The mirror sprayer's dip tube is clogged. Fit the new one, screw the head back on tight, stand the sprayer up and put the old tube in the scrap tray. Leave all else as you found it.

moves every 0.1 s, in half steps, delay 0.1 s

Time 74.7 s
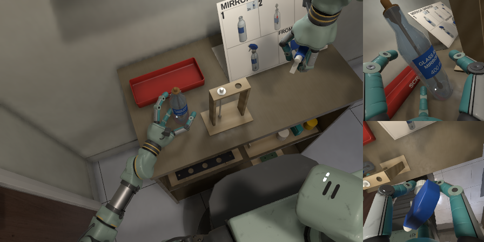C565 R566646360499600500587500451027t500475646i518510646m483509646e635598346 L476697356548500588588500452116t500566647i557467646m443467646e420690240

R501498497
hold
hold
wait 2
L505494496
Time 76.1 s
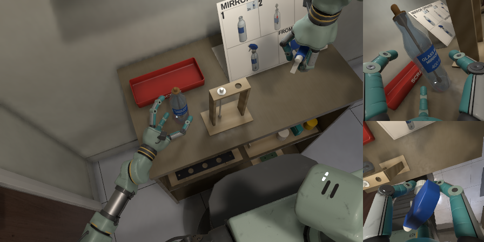C565 R566646360500600500587500451027t500475646i518510646m483509646e635598346 L471694348548505588588500452116t500566647i557467646m443467646e416684232

L479470461484500509500
L492476475486500508500
L497486488
hold
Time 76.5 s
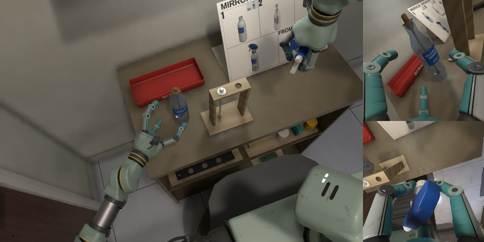C565 R566646360500600500587500451027t500475646i518510646m483509646e635598346 L468691343547514587588500452116t500566647i557467646m443467646e416683226

hold
L503482497490502506500t500499500i498501500m502501500
L504468494477502512500t500490500i491506500m509505500
L501452493468500518500t500489500i489507500m511506500
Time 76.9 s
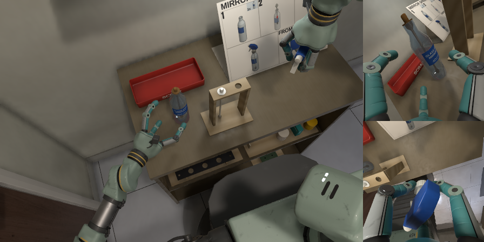C565 R566646360500600500587500451027t500475646i518510646m483509646e635598346 L469689343548520585587500451111t500563647i555468646m445468646e415682227

Rm529480479 L500448496466498518500t500490500i489507500m511506500
L500444496466498518500t500495500i489506500m511506500
L502442495466500518500t500496500i489506500m511506500
L504440494465500519500t500496500i489506500m510506500
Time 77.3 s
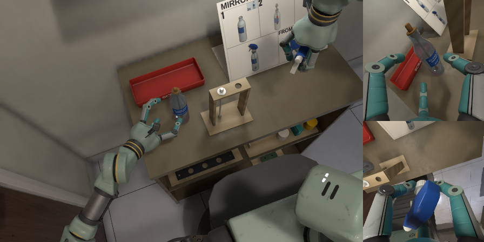C565 R566646360500600500587500451027t500475646i518510646m483509646e635598346 L468681342544542580588500452083t500553647i541476646m459476646e411674235

L503440492465500519500t500493500i490506500m510506500
L504442494466500518500t500491500i490506500m510506500
L504446494466500518500t500488500i490506500m510506500
L505450496466500518500t500488500i491505500m509505500
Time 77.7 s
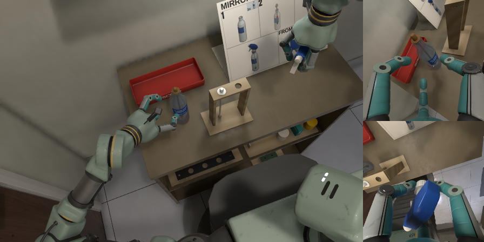C565 R566646360500600500587500451027t500475646i518510646m483509646e635598346 L468673341539559571588500452062t500545647i531482646m469482646e408666245

L506454498465500519500t500488500i496502500m504502500
L507458501465502519500t500491500i499500500
L508462503465502519500t500492498i489506497m511506497
L510466509466500518500t500497500i499501500m502501500
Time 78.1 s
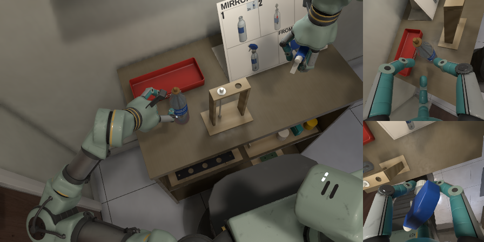C565 R566646360500600500587500451027t500475646i518510646m483509646e635598346 L469665341530578554588500452041t500530647i523486646m476486646e409652265

L514466512466500518500t500493498i493504497m507504497
L517470519466500518500t500484495i484509492m516510492
L521472524466500518500t500499500i503498501m497499501
L523474529467500520500t500504502
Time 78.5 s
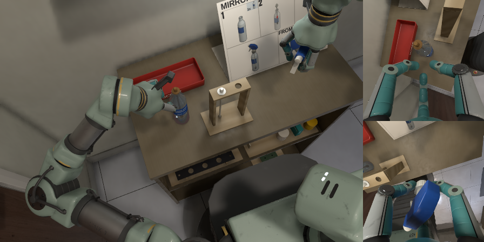C565 R566646360500600500587500451027t500475646i518510646m483509646e635598345 L471661344521591537588499452015t500519643i512493642m488493642e414640279

L527474532467500520500
L530476535467500520500
L531480539466500518500
L531482537468500518500
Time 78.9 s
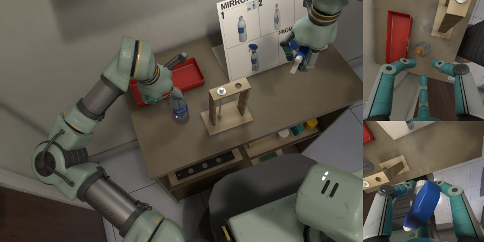C565 R566646360500600500587500451027t500475646i518510646m483509646e635598345 L475657350510598517587500452037t500527646i523487646m477487646e424627294

L527484534472498516500
L522488528478500514500
L517492521483500511500
L512494512490500506500
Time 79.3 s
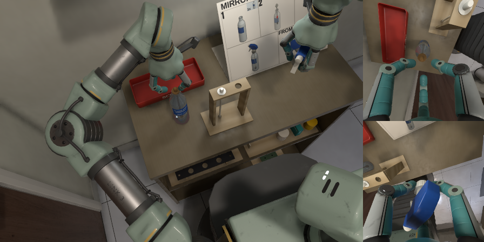C565 R567646361500600500587500451027t500475646i518510646m483509646e635598345 L479656355502600503588500452038t500527647i523486646m477487646e432619301

hold
hold
L498498496
hold
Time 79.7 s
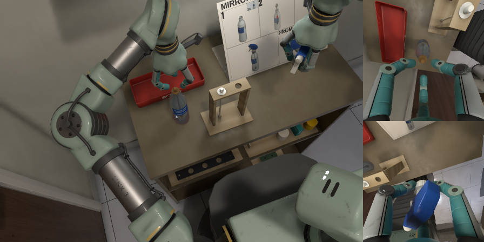C565 R567646360500600500587500451027t500475646i518510646m483509646e635598345 L480655356500600500588500452038t500527647i523486646m477487646e437616304

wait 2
L499500498
L497500497
Rt501531482i468476472m529481479
hold
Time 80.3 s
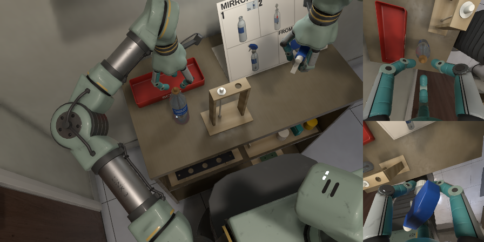C565 R567646361500600500587500451027t500475646i518510646m483509646e635598345 L480656356500600500588500452038t500527647i523486646m477487646e436616304

hold
hold
L501504497t500499500m501500500
L500510496t500491497i490506496m510506496
L498520496t500497500i498501500m502501500
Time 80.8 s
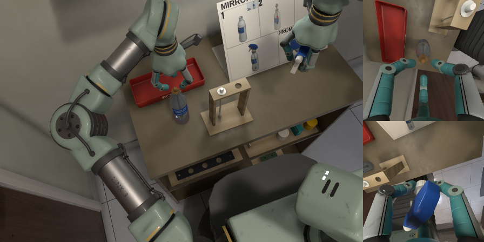C565 R567646360500600500587500451027t500475646i518510646m483509646e635598345 L480657356500600500588500452034t500525646i522487646m479488646e436617304

L498526496t500493498i491505497m508505497
L501530497t500485493i482511490m519511490e499532509
L503532497t500498499i497502499m503502499
L501528497t500506503i507496504m493496504
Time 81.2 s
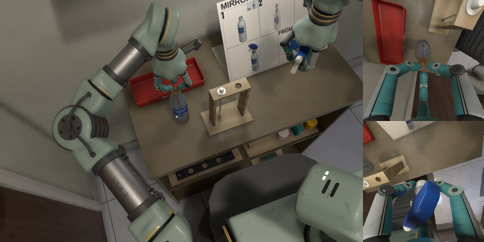C565 R567646360500600500587500451027t500475646i518510646m483509646e635598345 L480661356500600500588500452006t500513642i509495640m491495640e435620304

L500522496
L498512496
hold
hold
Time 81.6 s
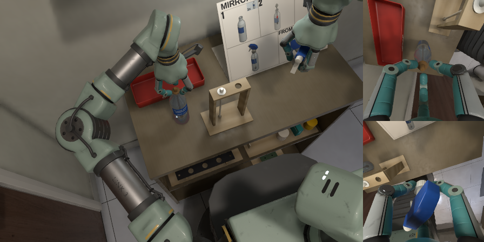C565 R567646360500600500587500451027t500475646i518510646m483509646e635598345 L480665356500600500588500452029t500523647i519489646m481489646e434624305

hold
L500496500t500496500i497502500m504502500
L501496502t500495500i496502500
L501496502t500495500i496502500m504502500
Lt500495500i496502500m504502500
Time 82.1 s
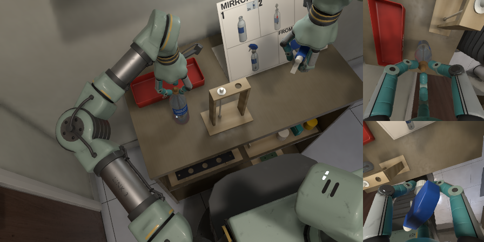C565 R567646360500600500587500451027t500475646i518510646m483509646e635598345 L480665356500600500588500452022t500518647i517490647m484491647e435624305

Lt500495500i496503500m504502500
Lt500495500i496503500m504502500
Lt500495500i496503500m505503500
Lt500495500i495502500m504503500
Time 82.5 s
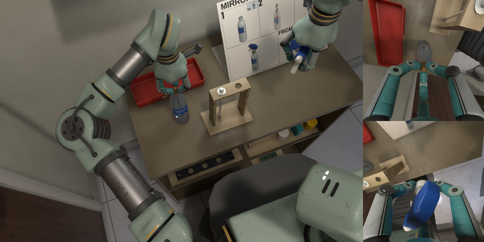C565 R567646360500600500587500451027t500475646i518510646m483509646e635598345 L480665356500600500588500452011t500513647i512493647m488493647e435624305

Lt500495500i495502500m505503500
Lt500498499i498501499m502502499
Lt500491495i489507493m512507492
Lt500484490i480512485m522513484
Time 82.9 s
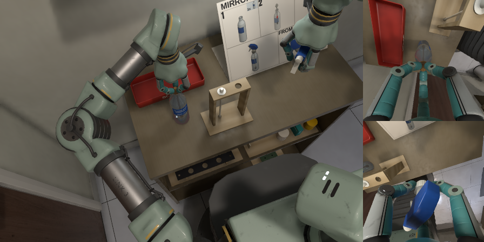C565 R567646360500600500587500451027t500475646i518510646m483509646e635598345 L480665356500600500588500452008t500511647i511494647m489494647e435624305

Lt500479486i474515480m527516479
Ri468475473m528481480 Li475514481m526515480
Lt500486492i482510488m520512487
Lt500487493m519511487
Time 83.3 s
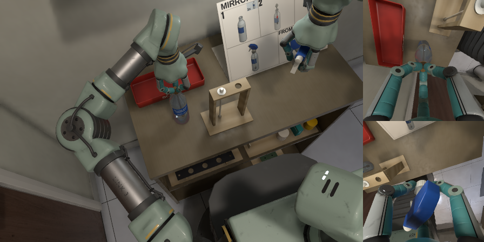C565 R567646360500600500587500451027t500475646i518510646m483509646e635598345 L480665356500600500588500452006t500509646i510495646m490494647e435624305

hold
hold
L498494496
L498490496
